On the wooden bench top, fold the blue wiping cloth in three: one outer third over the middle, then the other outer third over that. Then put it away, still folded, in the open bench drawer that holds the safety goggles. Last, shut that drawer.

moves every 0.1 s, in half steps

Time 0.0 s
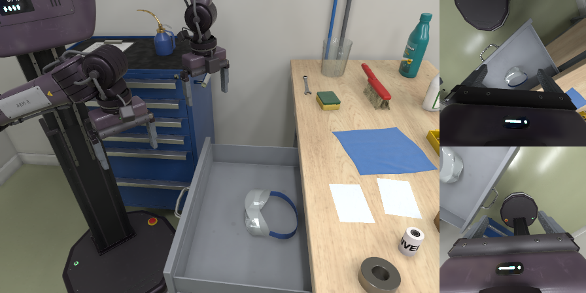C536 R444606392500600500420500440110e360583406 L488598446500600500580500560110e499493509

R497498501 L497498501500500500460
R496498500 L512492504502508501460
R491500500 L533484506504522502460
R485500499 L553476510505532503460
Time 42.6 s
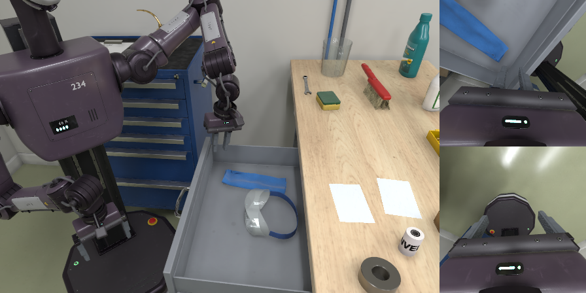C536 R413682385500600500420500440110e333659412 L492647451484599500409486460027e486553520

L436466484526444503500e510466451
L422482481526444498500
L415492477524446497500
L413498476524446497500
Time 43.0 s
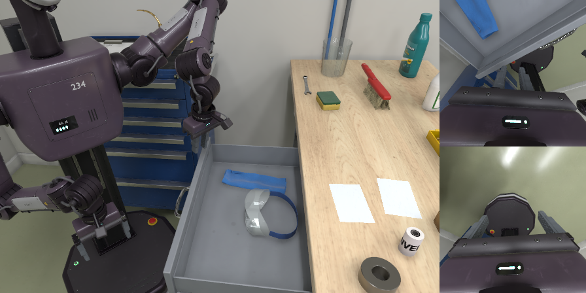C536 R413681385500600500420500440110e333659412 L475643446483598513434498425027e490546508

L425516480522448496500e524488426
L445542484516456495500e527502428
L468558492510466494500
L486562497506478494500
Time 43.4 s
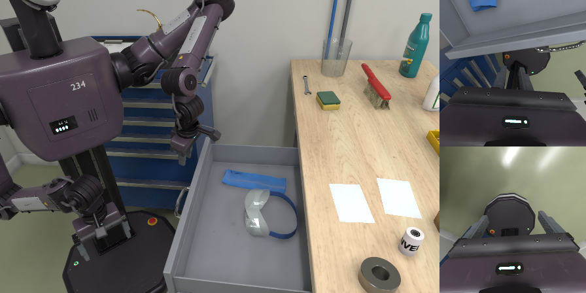C536 R413681385500600500420500440110e333659412 L465653443483597520460511409027e495545492

L496554498503486495500
L500542500501490494500
L498526499500494496500
L497510501
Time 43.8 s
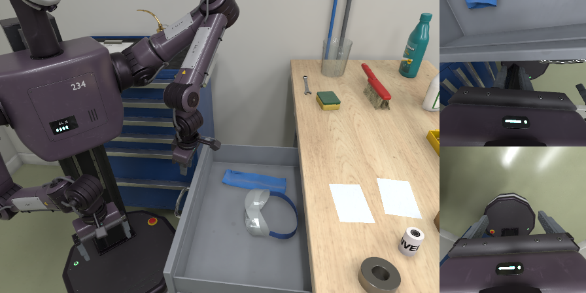C536 R413681385500600500420500440110e333659412 L465661443484597520466514407027e498547484

hold
hold
hold
L515500497498500492474
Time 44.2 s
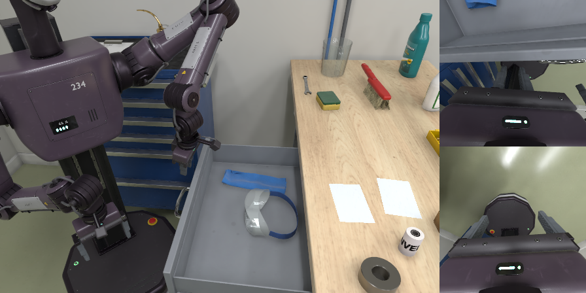C536 R413681385500600500420500440110e333659412 L466662443485597520466514407027e498547484

L533502493494500486500
L540502492492500485500
L545500492491500484500
L559502491487498477500
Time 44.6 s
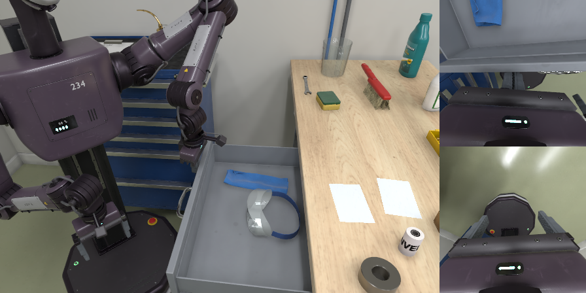C536 R412681386500600500420500440110e333659412 L475662443498599514468512406000e497547486

L575506483486498472500
L586508480485498469500
L591510478484498466500
L591508483484496466500
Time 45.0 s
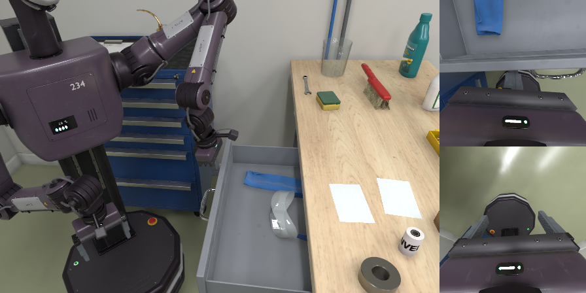C536 R413682385500600500420500440110e333659412 L494664439521598503473508404000e497547490

L591506487484496466500
L593506487484494466500
L593506487484494466500
L593506487485494469500
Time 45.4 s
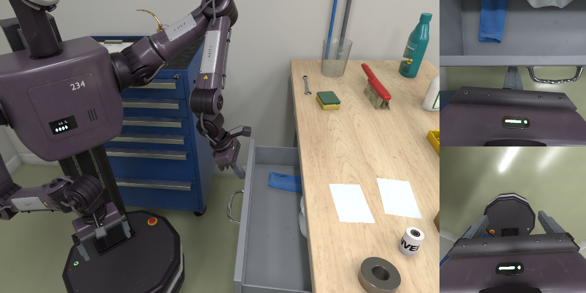C536 R413681385500600500420500440110e333659412 L514665435545589492478503403000e498550492

L593506487484494471500
L593506487483492473500
L591506487485492474500
L585506489486494475500
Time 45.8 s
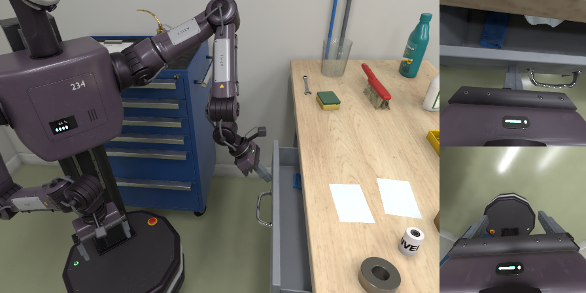C536 R413681385500600500420500440110e333659412 L536667433564576486483495401000e500556493

L579506488488496476500
L575506488487496477500
L572506489486496479500
L565504489488498480500e509512471
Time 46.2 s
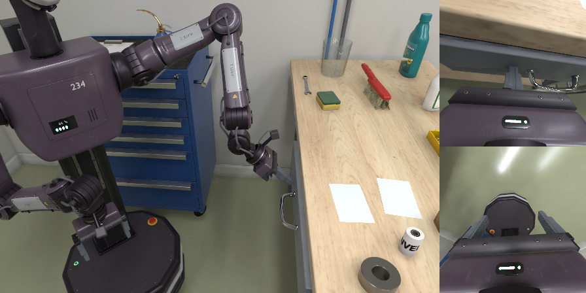C536 R413681385500600500420500440110e333659412 L552668430576562482485489402000e503560491

L559504491492498482500
L548502492491498486500
L535502494494500490500
L515500497497500494500
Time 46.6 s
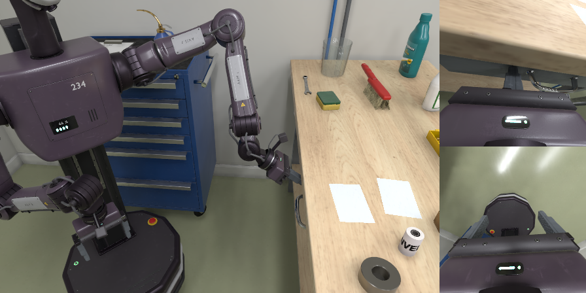C536 R413681385500600500420500440110e333659412 L562669429582553480485486402000e504562485

L503500499
hold
hold
L501498498
L505498498
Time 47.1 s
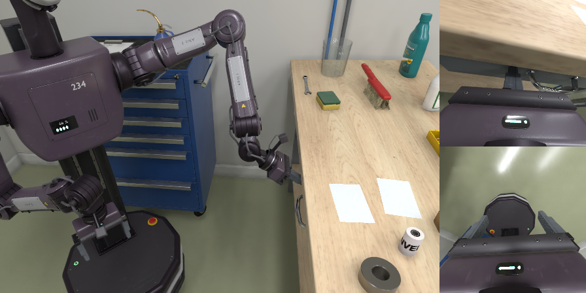C536 R413681385500600500420500440110e333659412 L562669429583553480485485402000e504563485

L508498498
L513498498
L513498498
L511498497
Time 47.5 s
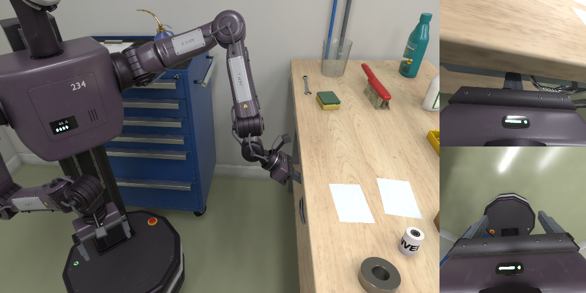C536 R413682385500600500420500440110e333659412 L565669428583553480485485402000e504563484

L506498497
L507496499
L507496499
L507496499
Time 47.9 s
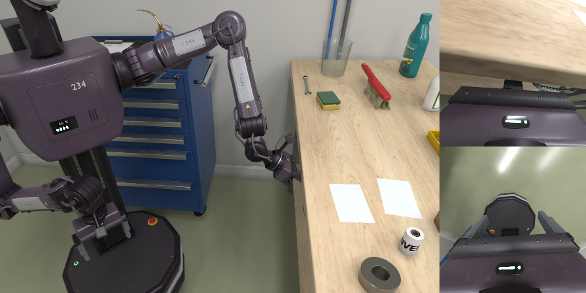C536 R413681385500600500420500440110e333659413 L567669428583553479485485402000e505563484

L507498499
L513498498
L517498498
L500498500
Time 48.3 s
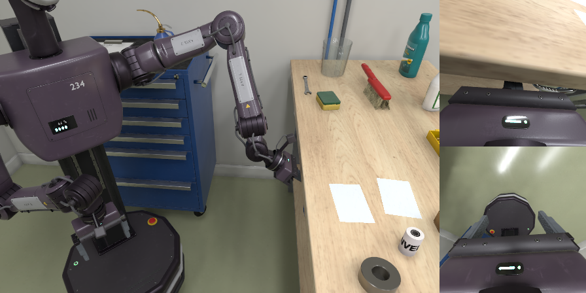C536 R412681385500600500420500440110e333659412 L568669428582553479485485402000e505564483

hold
hold
R495498502
hold
